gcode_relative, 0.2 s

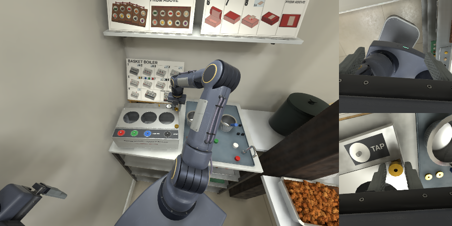R 387 -517 159, 0 0 -100, -87 -49 0, 33. L 251 156 381, 0 0 -100, 34 -94 0, 110. Base. Head -47 48. Camera 25 -59 765, 46 -49 -75, -73 -68 0

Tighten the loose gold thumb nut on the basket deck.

T1 G91 G1 X-1.0 Y-1.0 Z-0.1 A0.3 B-0.4 C23.8 S33.2
